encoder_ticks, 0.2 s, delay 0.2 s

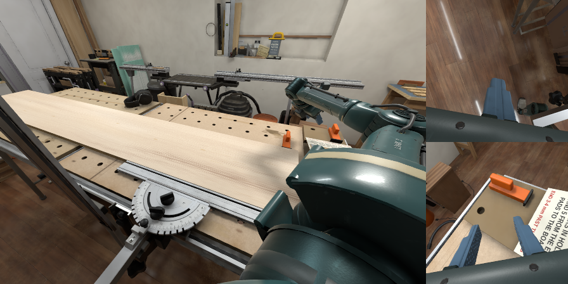R joints 101 99 -98 74 41 -91 -90, 223 -818 120, -31 -66 -69, -90 44 -2, 50. L joints 116 54 -101 120 -88 85 56, 436 206 166, 31 1 -95, -16 -98 -7, 0. Torso joints 388. Base. Head -45 35. Camera 91 -62 433, 58 -58 -57, -71 -71 0
3194,3174,929,2893,2518,1008,1029,50,3372,2661,904,3418,1048,3014,2684,0,388,0,0,2048,1537,2446

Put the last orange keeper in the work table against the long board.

3217,3292,951,2947,2502,1165,832,50,3371,2660,903,3418,1047,3014,2685,0,388,0,0,2048,1538,2446
